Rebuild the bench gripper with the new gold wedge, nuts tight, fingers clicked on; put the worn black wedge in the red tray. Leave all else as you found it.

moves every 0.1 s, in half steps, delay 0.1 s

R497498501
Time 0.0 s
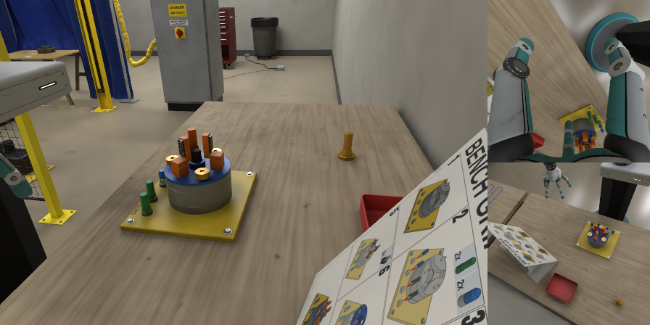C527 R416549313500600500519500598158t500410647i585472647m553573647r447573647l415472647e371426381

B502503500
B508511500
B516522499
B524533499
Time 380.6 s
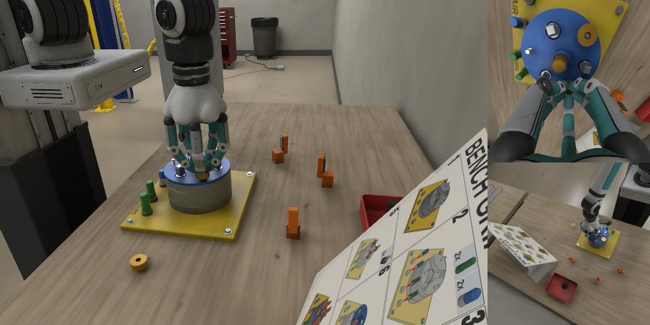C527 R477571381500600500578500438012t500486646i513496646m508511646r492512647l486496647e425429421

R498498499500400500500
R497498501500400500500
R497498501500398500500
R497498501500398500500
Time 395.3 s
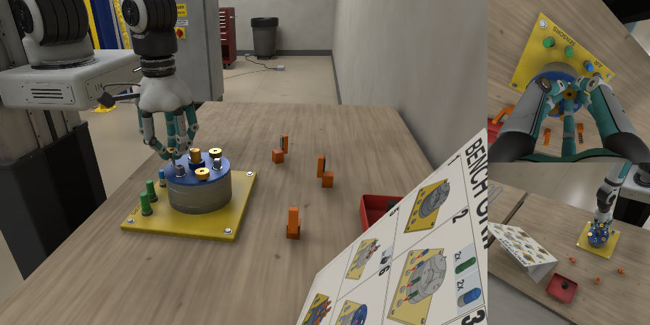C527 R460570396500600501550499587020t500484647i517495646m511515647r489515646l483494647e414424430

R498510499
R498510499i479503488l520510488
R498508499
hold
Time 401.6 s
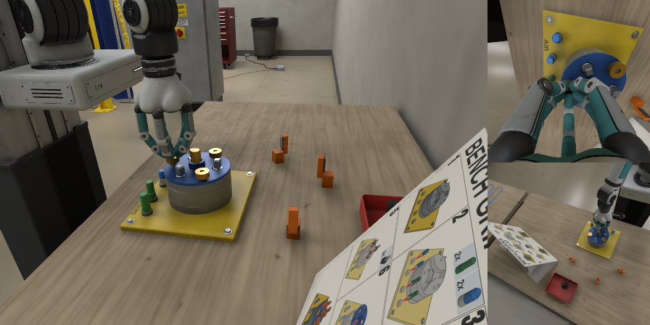C527 R460570396500600500545500411011t500486647i514495646m509511646r493510646l487495646e414424430

R496510500502604501500l495501502
R496510500502602501500i496502498r493503502
R496510500500602500500
R496510500500602500500
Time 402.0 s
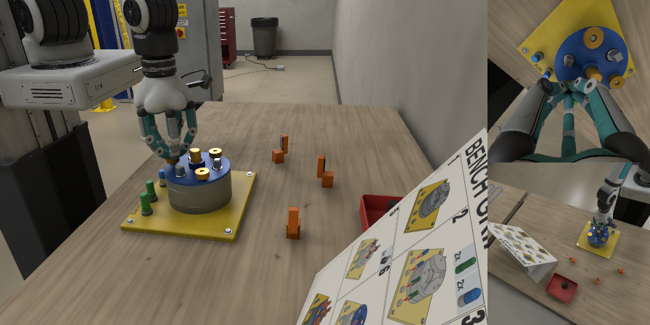C527 R460570396500600500469500405011t500486647i514496647m509511646r492510646l487495646e414424430

R496510500500602500500r494503503
R496510500500602500500l496501503
R496510500500602500500
R497510501500602500500r495503503
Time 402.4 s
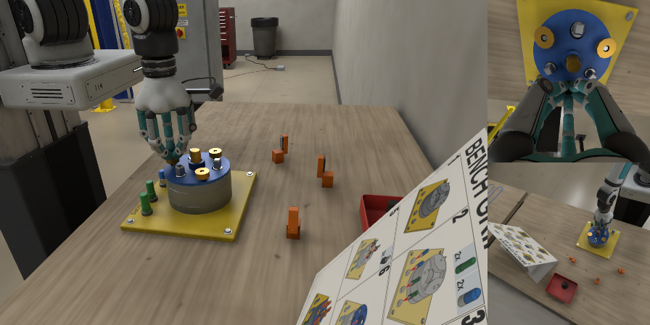C527 R460570396500600500407500463012t500486647i513496647m509511646r491511646l486496646e414424430

R497510501500602500500i497501499
R496510500500600500500i500499500l496500503
R496510500500568500500i502499501
R497510501499528502500l495499503
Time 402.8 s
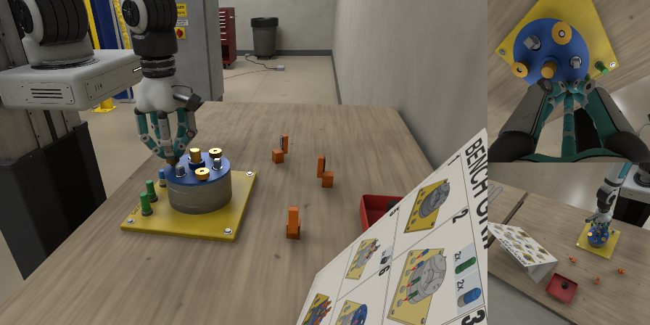C527 R460570396501600501406500535012t500486647i511496646m508511646r492511647l487497647e414424430

Rl495499502
hold
Rl495498502
R497504501
R497498501500496500500
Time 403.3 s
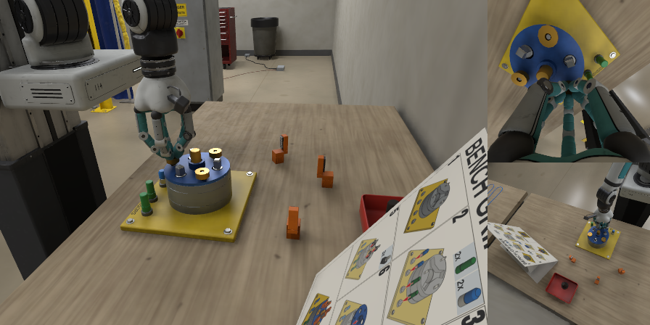C527 R460570396500600501409500540012t500486647i513496646m508511646r491511647l487496647e414424430

R497496501498464499500
R498498499498424499500r500501500l499499500
R500498500500404500500r504499498l503500498
R500498500500400500500r504498498
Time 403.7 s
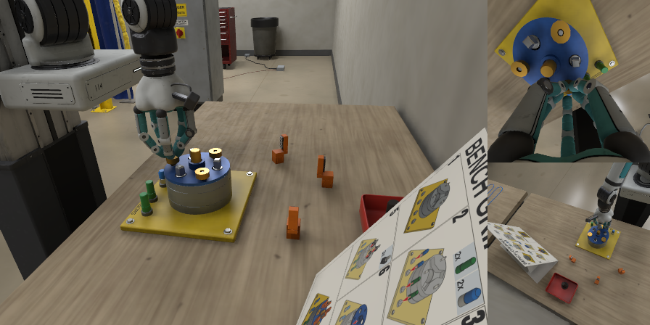C527 R460570396500600500400500503014t500486647i513496646m508511646r488513648l483495648e413423431

R498500499500400500500l503501499
R498500499500400500500r502499499
R498500499500400500500
R498498499500400500500
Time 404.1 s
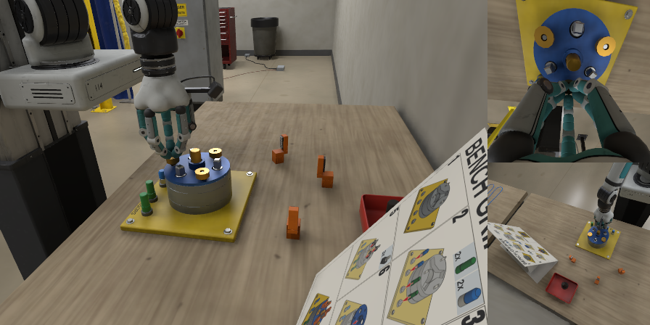C527 R460570396500600500427500432012t500486647i513496646m508511646r491512647l487496647e413423431

R498498499502398501500
R498500499502398501500
R498500499500400500500
R498500499500400500500
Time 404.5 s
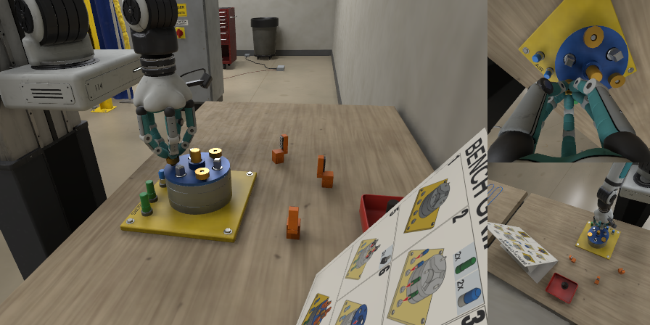C527 R460570396500600500487500401012t500486647i513496646m508511646r492512647l487496647e414423431

R500500500501400498500
R500500500501400498500
R498498499500398500500
R498498499500398500500
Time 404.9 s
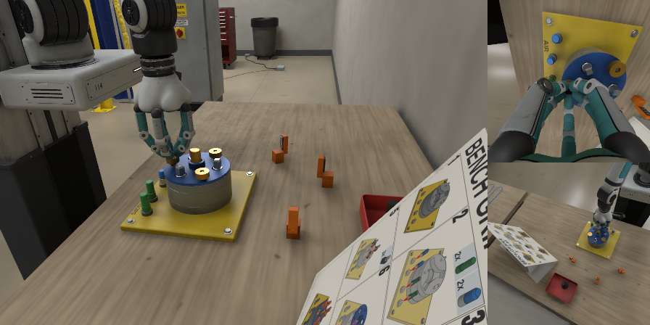C527 R460570396500600500560500420012t500486647i513496646m508511646r492512647l487496647e413423431

R498500499500400500500
R498500499500400500500
R498498499500398500500
R498498499500400500500
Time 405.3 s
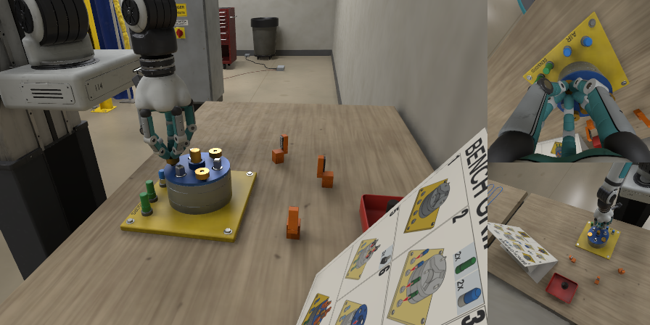C527 R460570396500600500600500495012t500486647i513496646m508511646r492512647l487496647e413423431

R500500500500400500500
R500500500500398500500
R498500499500398500500
R498498499500400500500
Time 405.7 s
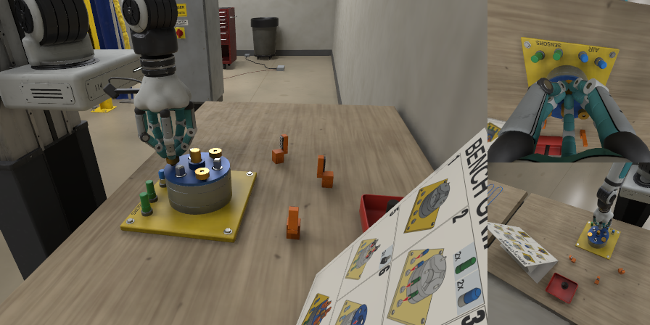C527 R460570396500600500581500559012t500486647i513496646m508511646r492512647l487496647e414423431

R498498499500400500500
R498500499500400500500
R498500499500400500500
R498498499501398498500
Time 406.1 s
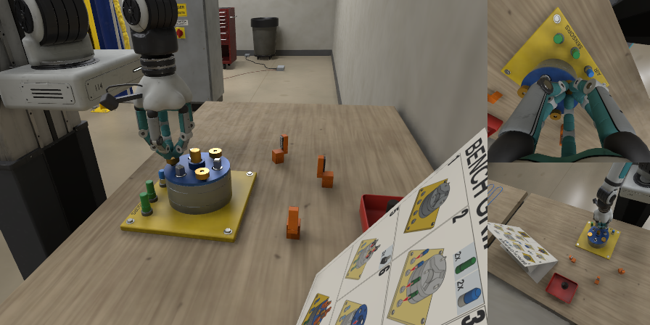C527 R460570396499600500506500600012t500486647i513496646m508511646r492512647l487496647e414423431

R498498499501398498500
R497500501500404500500
R500506500500438500500
R500512500500484500500
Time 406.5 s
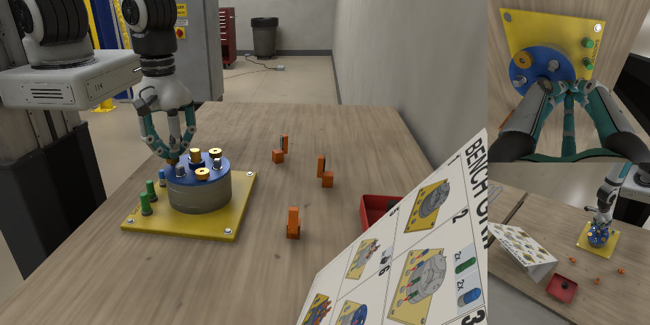C527 R460570396500600500438500579012t500486647i513496646m508511646r492512647l487496647e414424430

R498510499500536500500
R496510499500580500500m500501501
R496508499500600500500m499501501r499500501l499499501
R498508499500604500500
